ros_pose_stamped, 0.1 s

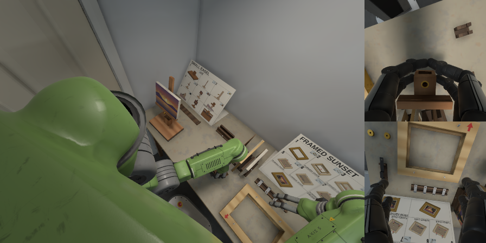R 376 -264 209, 0 0 -100, 0 100 0, 126, tips 18 -74 147, 18 74 147, -18 74 147, -18 -74 147. L 356 64 70, -18 11 -98, 50 87 0, 0, tips 19 9 140, 18 -2 138, -18 -26 146, -18 26 146. Base. Head 42 55. Camera 86 47 852, 42 38 -82, 66 -75 0
right_pose: {position: {x: 0.3756, y: -0.2642, z: 0.2095}, orientation: {x: 0.000, y: -1.000, z: 0.000, w: 0.001}}
right_gripper: {position: 0.1261}
right_thumb: {thumb_x: 0.0184, thumb_y: -0.0738, thumb_z: 0.1467}
right_index: {index_x: 0.0184, index_y: 0.0736, index_z: 0.1467}
right_middle: {middle_x: -0.0184, middle_y: 0.0736, middle_z: 0.1467}
right_ring: {ring_x: -0.0184, ring_y: -0.0736, ring_z: 0.1467}
left_pose: {position: {x: 0.3555, y: 0.0637, z: 0.0698}, orientation: {x: -0.256, y: -0.961, z: -0.028, w: 0.100}}
left_gripper: {position: 0.0000}
left_thumb: {thumb_x: 0.0186, thumb_y: 0.0093, thumb_z: 0.1404}
left_index: {index_x: 0.0184, index_y: -0.0017, index_z: 0.1380}
left_middle: {middle_x: -0.0184, middle_y: -0.0259, middle_z: 0.1458}
left_ring: {ring_x: -0.0184, ring_y: 0.0261, ring_z: 0.1456}
base: {forward: 0.0000, left: 0.0000, turn_left: 0.000}
head: {pan: 0.726, tilt: 0.965}

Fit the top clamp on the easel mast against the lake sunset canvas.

right_pose: {position: {x: 0.3755, y: -0.2642, z: 0.2095}, orientation: {x: 0.000, y: -1.000, z: 0.000, w: 0.001}}
left_pose: {position: {x: 0.3560, y: 0.0641, z: 0.0793}, orientation: {x: -0.256, y: -0.961, z: -0.028, w: 0.100}}
left_gripper: {position: 0.0001}
left_thumb: {thumb_x: 0.0186, thumb_y: 0.0022, thumb_z: 0.1365}
left_index: {index_x: 0.0184, index_y: 0.0076, index_z: 0.1329}
left_middle: {middle_x: -0.0184, middle_y: 0.0118, middle_z: 0.1280}
left_ring: {ring_x: -0.0184, ring_y: -0.0116, ring_z: 0.1279}
base: {forward: 0.0000, left: 0.0001, turn_left: 0.000}
